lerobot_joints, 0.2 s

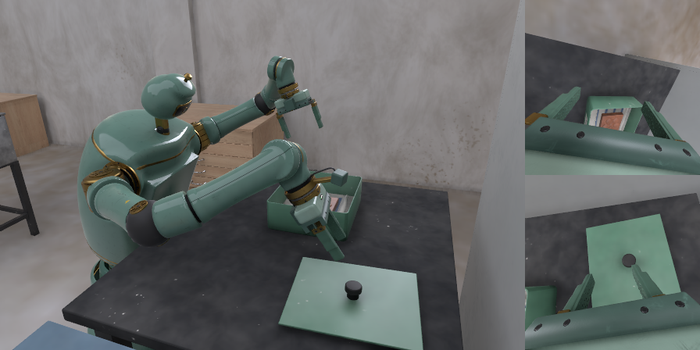R joints 120 39 -72 72 -138 101 -5, 773 -288 110, 53 5 -84, 8 -100 0, 67. L joints 135 49 -69 104 149 -139 16, 578 247 192, 37 -2 -93, 93 -6 37, 109. Torso joints 84. Base. Camera 856 -975 546, -31 87 -38, 95 32 -3
{"right_j1.pos": 120.4, "right_j2.pos": 39.1, "right_j3.pos": -71.7, "right_j4.pos": 71.5, "right_j5.pos": -138.0, "right_j6.pos": 100.6, "right_j7.pos": -5.3, "right_grip.pos": 61, "left_j1.pos": 134.8, "left_j2.pos": 48.9, "left_j3.pos": -69.1, "left_j4.pos": 103.8, "left_j5.pos": 148.6, "left_j6.pos": -139.3, "left_j7.pos": 16.0, "left_grip.pos": 99, "t1.pos": 84.0, "forward.pos": 0.0, "left.pos": 0.0, "turn_left.pos": 0.0}

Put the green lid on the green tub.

{"right_j1.pos": 119.3, "right_j2.pos": 38.9, "right_j3.pos": -72.0, "right_j4.pos": 69.2, "right_j5.pos": -140.1, "right_j6.pos": 98.7, "right_j7.pos": -2.4, "right_grip.pos": 61, "left_j1.pos": 134.8, "left_j2.pos": 48.9, "left_j3.pos": -69.1, "left_j4.pos": 103.8, "left_j5.pos": 148.6, "left_j6.pos": -139.3, "left_j7.pos": 16.0, "left_grip.pos": 99, "t1.pos": 84.0, "forward.pos": 0.0, "left.pos": 0.0, "turn_left.pos": 0.0}
